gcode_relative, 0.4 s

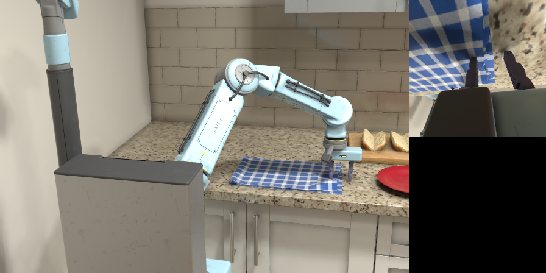R 500 -351 931, -1 0 -100, 1 -100 0, 42. Base. Camera -974 -384 1541, 91 27 -32, 27 -96 -3

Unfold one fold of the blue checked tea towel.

G91 G1 X-0.3 Y2.2 Z9.6 A0.4 B0.0 C0.0 S37.3
